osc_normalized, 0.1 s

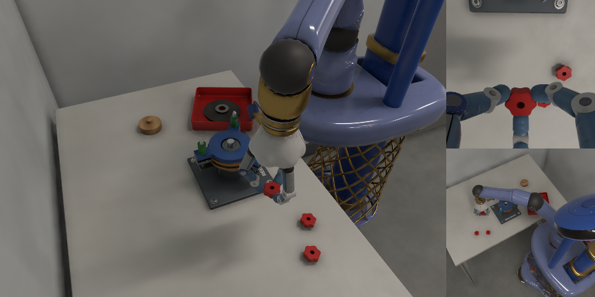R 445 388 143, 0 0 -100, -88 47 0, 26, tips 0 -21 145, 18 10 145, -19 11 145. Camera 673 758 647, -25 -68 -69, -94 35 -1

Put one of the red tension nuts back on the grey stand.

[0.049, -0.116, 0.042, 0.002, -0.002, 0.159, 0.84, 0.000, 0.000, 0.000, 0.000, 0.000, 0.000, 0.000, 0.000, 0.000]
